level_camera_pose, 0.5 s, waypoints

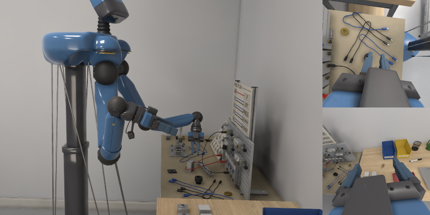R 48 288 1205, 92 37 12, 13 0 -99, 94. L 221 589 1859, -5 86 -50, -99 0 10, 24. Base. Camera 785, 1 17 99, 100 -3 0
R512572551592537512513500401094 L555647715495586450401500510024 B500500500

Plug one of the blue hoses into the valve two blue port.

L542663697469587462423500563024
